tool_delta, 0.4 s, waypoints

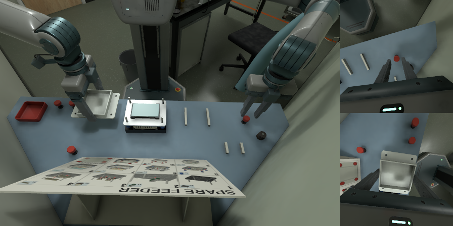R -253 496 371, 0 100 0, 2 0 100, 113. L 307 514 351, 0 100 0, 99 0 -14, 39. Base. Camera 578, 2 83 56, 100 -2 0

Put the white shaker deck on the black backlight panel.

R415494435500500499490 L500501500 B500500500
